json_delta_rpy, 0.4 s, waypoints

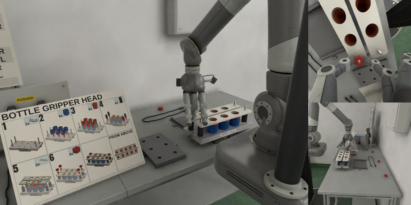R 421 23 130, 0 0 -100, -86 50 0, 25, tips 0 -27 175, 30 118 163, 0 22 177, -30 118 163. Base. Camera -268 625 524, 80 -48 -36, -53 -85 -4

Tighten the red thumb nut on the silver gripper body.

{"arm": {"position": {"x": -0.9, "y": -0.1, "z": 0.9}, "rotation": {"roll": 0.0, "pitch": 0.0, "yaw": -16.6}, "grip": 0.07, "thumb": {"thumb_x": 0.0, "thumb_y": 12.6, "thumb_z": -4.6}, "index": {"index_x": 0.0, "index_y": -12.9, "index_z": 8.6}, "middle": {"middle_x": 0.0, "middle_y": -19.2, "middle_z": -7.4}, "ring": {"ring_x": 0.0, "ring_y": -13.1, "ring_z": 8.7}}}
